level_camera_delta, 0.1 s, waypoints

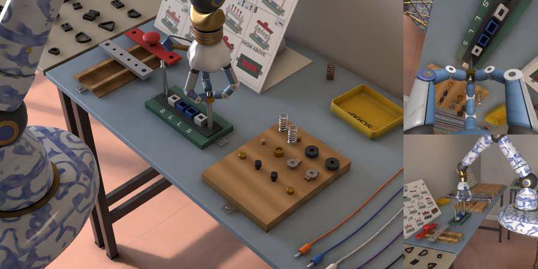R -22 875 1083, -2 100 -2, 75 3 66, 17, tips 0 -18 131, 14 8 132, -14 8 132. Base. Camera 988, -3 67 74, 100 5 0

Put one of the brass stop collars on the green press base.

R500528500501501499485t500504498i495498497m506498496 B500500500
